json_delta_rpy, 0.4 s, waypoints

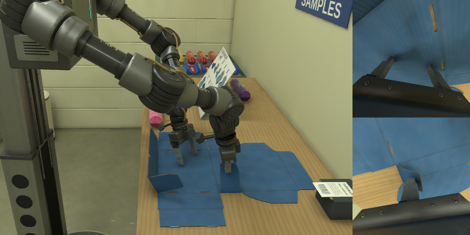R 617 -97 83, 16 17 -97, -8 98 16, 0. L 480 79 17, 27 -17 -95, 55 84 0, 90. Base. Camera 455 -1122 757, -2 90 -43, 100 3 3

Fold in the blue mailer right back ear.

{"right": {"position": {"x": -2.9, "y": 47.0, "z": -45.3}, "rotation": {"roll": 6.2, "pitch": 0.6, "yaw": 0.0}}, "left": {"position": {"x": -2.3, "y": 0.4, "z": -8.1}, "rotation": {"roll": 0.3, "pitch": 0.5, "yaw": -0.5}}}
